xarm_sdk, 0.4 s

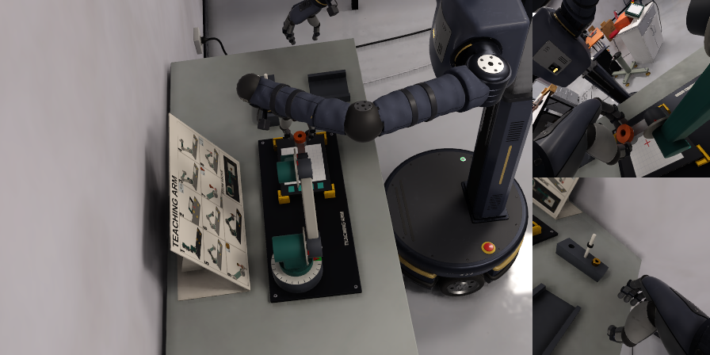R 477 -237 131, 0 1 -100, 100 1 0, 52, tips 15 13 124, 21 80 126, 4 80 125, -12 81 122, -28 82 109. L 525 175 172, 0 0 -100, 100 4 0, 30, tips 14 -24 124, 24 -69 126, 7 -69 125, -10 -43 56, -22 -42 51. Base. Camera 521 1337 1625, 6 -58 -81, -99 6 -12
right.set_servo_cartesian([476.8, -236.8, 130.7, 179.9, -0.4, 90.3])
right.set_gripper_position(460)
right.move_thumb(15.1, 13.4, 124.2)
right.move_index(21.3, 80.3, 125.5)
right.move_middle(3.9, 80.4, 125.1)
right.move_ring(-12.5, 80.8, 121.7)
right.move_little(-27.6, 82.5, 108.9)
left.set_servo_cartesian([524.8, 175.4, 172.1, -179.9, -0.2, 92.2])
left.set_gripper_position(267)
left.move_thumb(13.5, -23.8, 124.4)
left.move_index(24.2, -68.9, 125.8)
left.move_middle(6.5, -68.9, 125.4)
left.move_ring(-10.0, -42.9, 55.8)
left.move_little(-21.9, -41.6, 50.9)
base.move(0.0, 0.0, 0.0)

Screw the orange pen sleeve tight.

right.set_servo_cartesian([476.6, -236.8, 130.9, 179.9, -0.4, 90.3])
right.set_gripper_position(457)
right.move_thumb(15.9, 12.7, 124.2)
right.move_index(21.2, 79.8, 125.6)
right.move_middle(3.8, 79.7, 125.2)
right.move_ring(-12.5, 80.5, 121.8)
right.move_little(-27.5, 82.7, 108.9)
left.set_servo_cartesian([524.2, 176.6, 171.5, -180.5, -0.2, 129.8])
left.set_gripper_position(378)
left.move_thumb(14.5, -17.8, 124.4)
left.move_index(24.2, -75.9, 125.8)
left.move_middle(6.5, -74.9, 125.4)
left.move_ring(-9.9, -40.8, 61.9)
left.move_little(-20.9, -39.4, 56.0)
